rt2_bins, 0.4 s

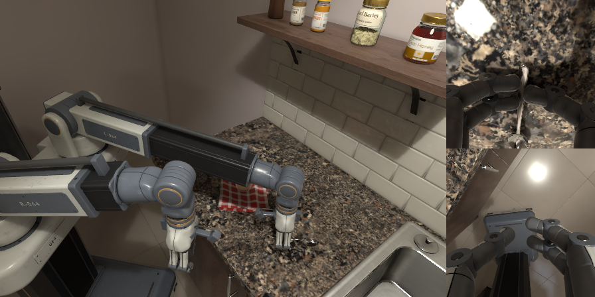R 510 -154 144, 3 1 -100, -7 -100 -1, 11, tips 0 -15 145, 12 14 147, -12 14 146. L 745 40 7, 5 1 -100, -5 100 0, 2, tips 0 11 129, 12 -8 130, -12 -8 130. Camera 646 -485 744, -14 78 -61, 98 19 2

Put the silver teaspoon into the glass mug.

0 128 128 128 128 128 128 230 128 128 128 128 128 128 128 128 128 125 128 146 128 128 128 255 128 128 129 128 128 128 128 128 128
